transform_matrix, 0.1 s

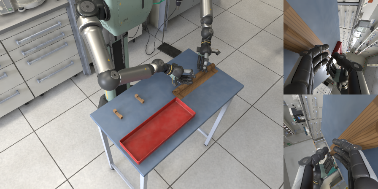R 492 143 73, 56 69 -46, -37 -28 -88, 12, tips 0 -15 145, 23 14 147, 0 15 147, -23 14 147. L 491 252 76, 57 -68 -45, 38 -27 89, 12, tips 0 16 145, 23 -14 147, 0 -14 147, -23 -14 147. Base. Camera 987 -681 1112, -46 40 -80, 65 76 0
right matrix: 0.739 -0.374 0.561 0.492 -0.667 -0.283 0.689 0.143 -0.099 -0.883 -0.458 0.073; gripper: 0.012; thumb: 0.000 -0.015 0.145; index: 0.023 0.014 0.147; middle: 0.000 0.015 0.147; ring: -0.023 0.014 0.147
left matrix: 0.728 0.376 0.573 0.491 0.678 -0.271 -0.684 0.252 -0.102 0.886 -0.452 0.076; gripper: 0.012; thumb: 0.000 0.016 0.145; index: 0.023 -0.014 0.147; middle: 0.000 -0.014 0.147; ring: -0.023 -0.014 0.147
base: 0.000 0.000 0.000

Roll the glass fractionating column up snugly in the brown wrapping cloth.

right matrix: 0.739 -0.373 0.561 0.492 -0.666 -0.283 0.690 0.144 -0.099 -0.884 -0.458 0.072; thumb: 0.000 -0.016 0.145
left matrix: 0.729 0.375 0.572 0.490 0.677 -0.271 -0.685 0.252 -0.102 0.886 -0.451 0.074; index: 0.023 -0.014 0.146
